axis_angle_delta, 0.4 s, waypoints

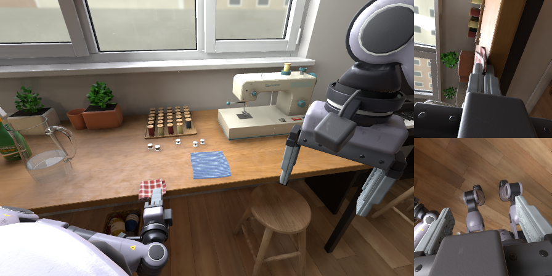R 403 27 1015, 0 0 -100, 0 -100 0, 94. L 397 427 754, 71 70 -4, -3 -3 -100, 4. Camera 132 51 1230, 70 48 -52, 57 -82 0

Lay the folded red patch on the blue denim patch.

left position: 0.8 -0.3 2.7; rotation: -0.55 0.83 0.00 1.0; gripper: 0.6
